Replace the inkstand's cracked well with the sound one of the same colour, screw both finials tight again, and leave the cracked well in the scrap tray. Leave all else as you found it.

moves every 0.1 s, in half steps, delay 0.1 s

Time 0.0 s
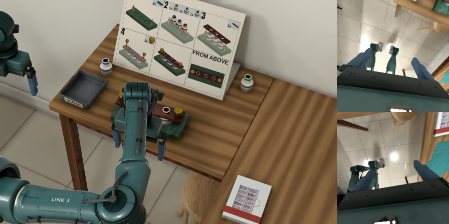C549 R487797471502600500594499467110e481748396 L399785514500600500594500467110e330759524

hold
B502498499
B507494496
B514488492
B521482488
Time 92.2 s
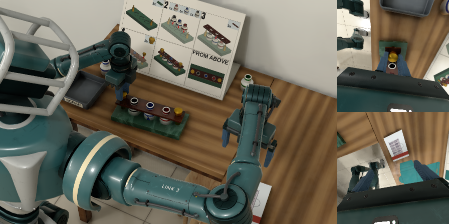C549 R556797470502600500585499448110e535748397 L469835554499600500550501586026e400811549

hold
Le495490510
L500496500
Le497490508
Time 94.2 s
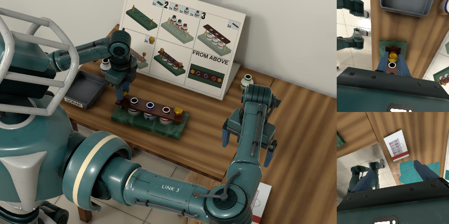C549 R556797470502600500585499448110e535748397 L469834554499600500550501586026e398806553

L500504500
hold
hold
hold
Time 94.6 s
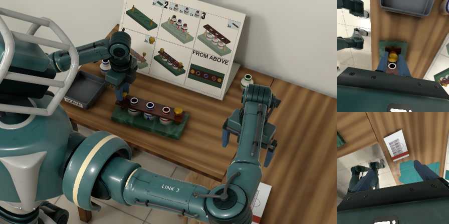C549 R556797470502600500585499448110e535748397 L469835554499600500550501586026e398806553

L500500500500500500515
hold
hold
hold
hold
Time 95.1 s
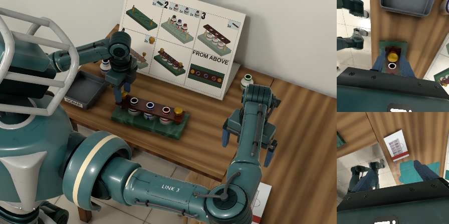C549 R556797470502600500585499448110e535748397 L469835554499600500550501586041e398806553

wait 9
L500500500500514500500
L500500500500538500500
L500500500500556500500
L499500501500562500500
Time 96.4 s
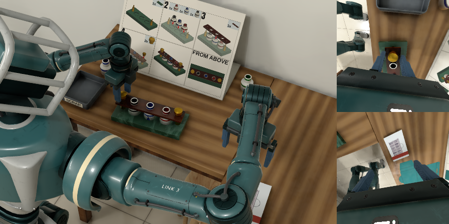C549 R556797470502600500585499448110e535748397 L469835554499600500565501576041e398805554

L499500501500562500500
L499500501500562500500
L500500500500562500500
L500500500500562500500
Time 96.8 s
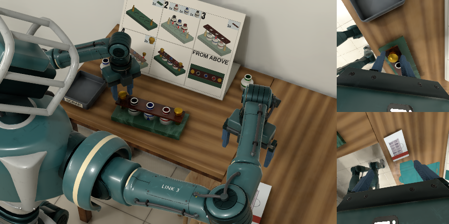C549 R556797470502600500585499448110e535748397 L468835554499600500592501538041e397803555

L500500500500562500500
L500500500500562500500
L501498501500562500500
L501498501500562500500
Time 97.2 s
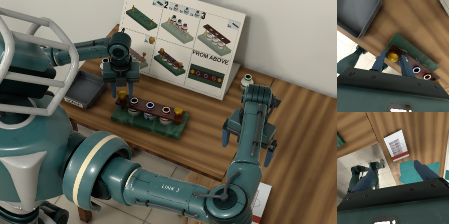C549 R556797470502600500585499448110e535748397 L468835554499600501600501493041e396800557

L500500500500564500500
L500500500500564500500
L500500500500562500500
L500500500500562500500
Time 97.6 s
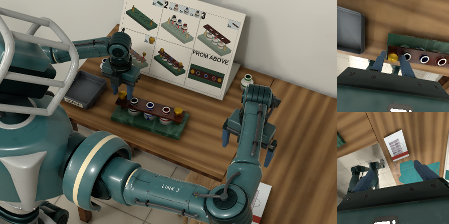C549 R556797470502600500585499448110e535748397 L468835555500600501583501444041e395798558

L500500500500562500500
L500500500500562500500
L500500500500562500500
L500500500500562500500
